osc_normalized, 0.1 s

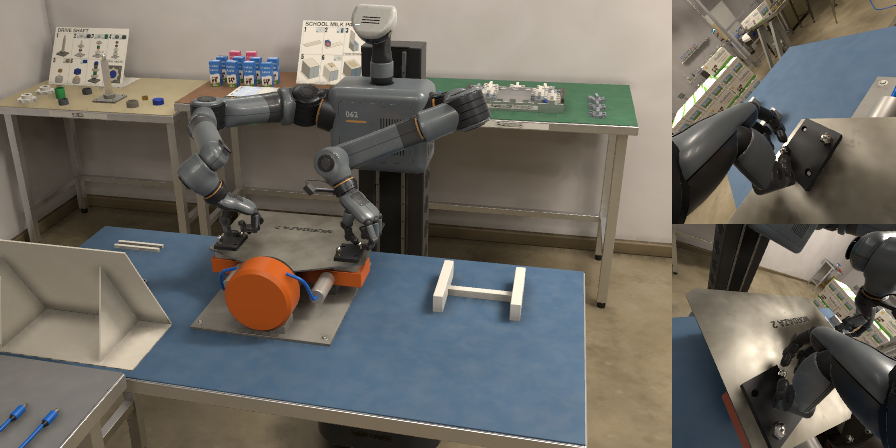R 532 -250 123, -1 0 -100, -53 85 0, 9, tips 17 29 108, 25 64 109, 6 44 75, -13 40 66. L 523 58 123, 1 0 -100, -39 -92 0, 9, tips 17 -29 107, 25 -64 109, 6 -44 75, -13 -41 66. Base. Camera 2228 514 990, -87 -27 -41, -28 96 -3

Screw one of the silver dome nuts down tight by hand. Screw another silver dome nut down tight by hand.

[0.000, 0.000, 0.000, 0.000, 0.000, 0.000, 0.82, 0.000, 0.000, 0.000, 0.000, 0.000, 0.000, 0.000, 0.000, 0.000, 0.000, 0.000, 0.000, 0.000, 0.000, 0.000, 0.000, 0.000, 0.000, 0.81, 0.000, 0.000, 0.000, 0.000, 0.000, 0.000, 0.000, 0.000, 0.000, 0.000, 0.000, 0.000, 0.000, 0.000, 0.000]
